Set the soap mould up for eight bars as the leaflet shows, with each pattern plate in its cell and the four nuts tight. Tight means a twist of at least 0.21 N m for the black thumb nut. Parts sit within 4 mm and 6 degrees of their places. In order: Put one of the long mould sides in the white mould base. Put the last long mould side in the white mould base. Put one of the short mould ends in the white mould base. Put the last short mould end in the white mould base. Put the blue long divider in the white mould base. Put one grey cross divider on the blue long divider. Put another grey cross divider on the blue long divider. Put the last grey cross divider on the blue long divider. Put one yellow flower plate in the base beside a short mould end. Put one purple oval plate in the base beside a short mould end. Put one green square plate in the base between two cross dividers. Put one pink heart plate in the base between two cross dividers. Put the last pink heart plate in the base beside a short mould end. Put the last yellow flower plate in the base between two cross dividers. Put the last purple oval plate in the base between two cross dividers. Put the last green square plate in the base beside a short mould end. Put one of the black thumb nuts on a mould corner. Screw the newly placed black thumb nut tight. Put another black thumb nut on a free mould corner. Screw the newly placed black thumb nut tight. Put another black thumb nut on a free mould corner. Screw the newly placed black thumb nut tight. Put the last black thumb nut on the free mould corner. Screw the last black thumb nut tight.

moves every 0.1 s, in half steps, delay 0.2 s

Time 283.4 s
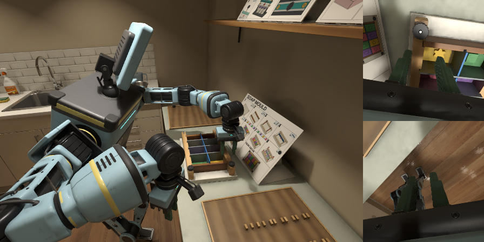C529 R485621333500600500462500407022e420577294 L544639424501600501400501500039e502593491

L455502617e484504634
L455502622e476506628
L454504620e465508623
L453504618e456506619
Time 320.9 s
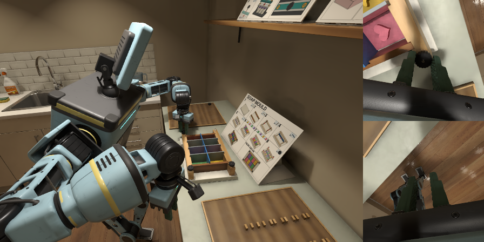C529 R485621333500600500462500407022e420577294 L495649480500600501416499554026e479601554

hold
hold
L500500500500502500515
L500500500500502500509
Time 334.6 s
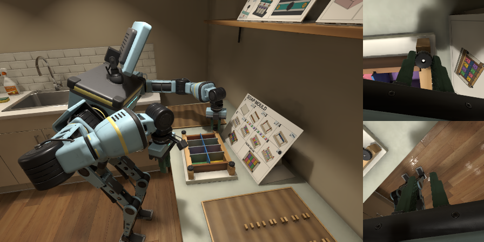C529 R478621377500600500462500407022e412577338 L542648485500600501591500459026e494602544

L500502500500618500500
L500502500500616500500e501492502
L499502498500616500500
L499504498500616500500
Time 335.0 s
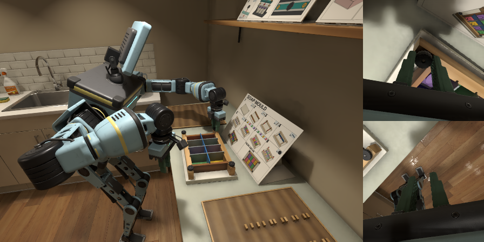C529 R478621377500600500462500407022e412577338 L542648485500600501516501401026e494601545

L499504498500616500500
L500504500500616500500
L500504500501616502500e498494501
L499504498500616500500
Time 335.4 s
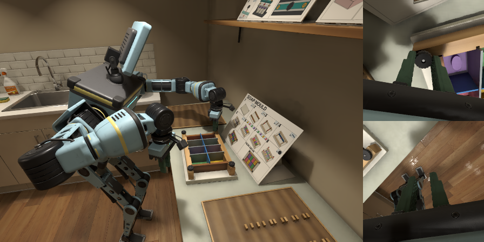C529 R478621377500600500462500407022e412577338 L542648485501600501442501418026e494601545

L499504498500616500500
L499504498500616500500
L499504498500616500500e502494499
L500504500500616500500
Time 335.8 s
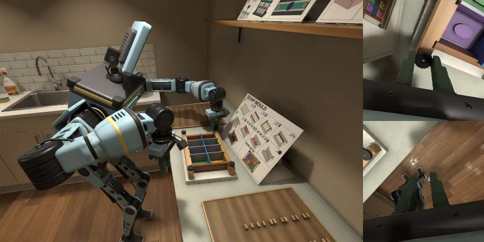C529 R478621377500600500462500407022e412577338 L542648485501600501400501493026e494600545

L500504500500616500500
L499504498500616500500
L499504498500618500500e500496500
L499504498500616500500
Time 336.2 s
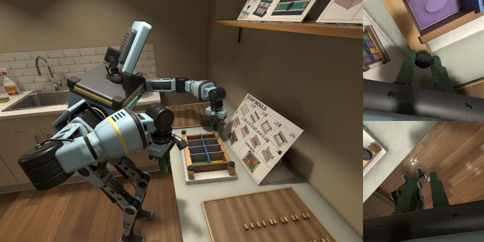C529 R478621377500600500462500407022e412577338 L542648485501600501431500572026e495599545

L499504498500616500500
L499504498500616500500
L499504498500618500500e499496503
L499504498500610500500
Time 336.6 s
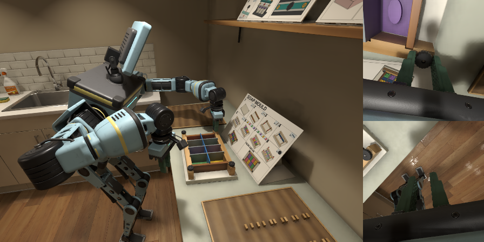C529 R478621377500600500462500407022e412577338 L542648485500600501523499597026e495599545

L499504498500568500500
hold
hold
hold
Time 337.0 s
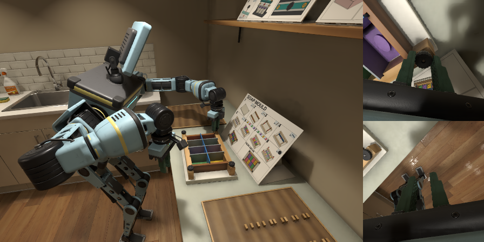C529 R478621377500600500462500407022e412577338 L542648485501600501569499573026e495598545

L499504498500450500514
L499506498500400500509e500502500
L500504500500384500500
L501498502500384500500
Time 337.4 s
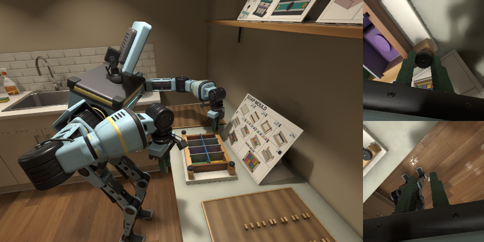C529 R478621377500600500462500407022e412577338 L542649484500600501538499592040e495598545

L500500500500384500500e498500501
L502502499500382500500
L502500499500382500500
L500500500500384500500
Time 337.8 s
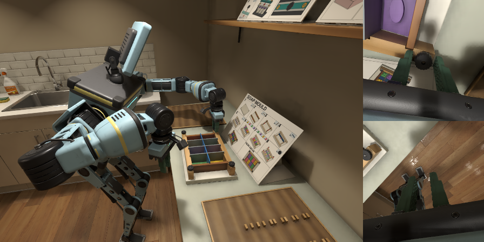C529 R478620377500600500462500407022e412577338 L542649485500600501452499588035e495599545

L500498500500384500500e500500500
L498500501500384500500
L500500500500382500500
L500502500500382500500e500500500
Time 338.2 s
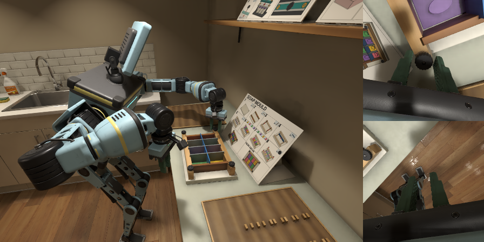C529 R478621377500600500462500407022e412577338 L542649484500600501404500529035e494600545

L500502500500384500500
L500498500500384500500
L500500500500382500500e501502497
L500500500500382500500
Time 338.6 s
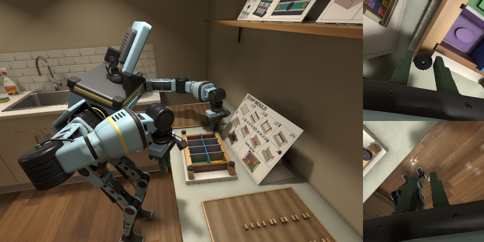C529 R478621377500600500462500407022e412577338 L542649484501600501424501435035e494600545

L500500500500382500500
L500500500498384501500e500502500
L500500500498384501500
L501500502500382500500
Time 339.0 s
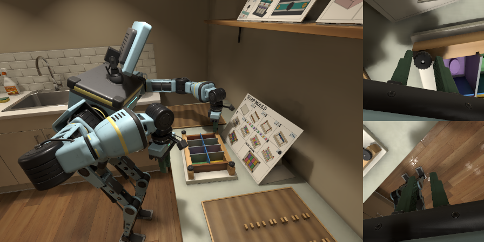C529 R478621377500600500462500407022e412577338 L542649484500600501503501400035e494601544

L500502500500384500500
L500500500500384500500e500502500
L500500500500384500500
L500498500500382500500
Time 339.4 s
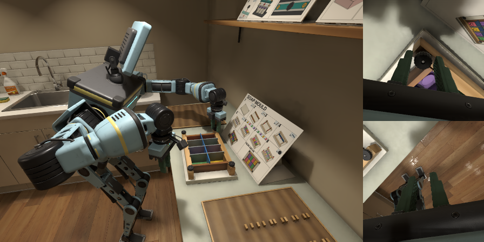C529 R478621377500600500462500407022e412577338 L542649485500600501572501431035e494602544

L500502500500382500500e500504500
L500500500500392500500
L500500500500434500500
L500500500500478500500
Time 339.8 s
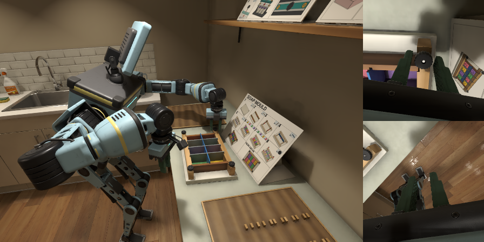C529 R478621377500600500462500407022e412577338 L542649485500600501599500512035e494603544

hold
hold
L500498500500550500464
L501496502500598500500
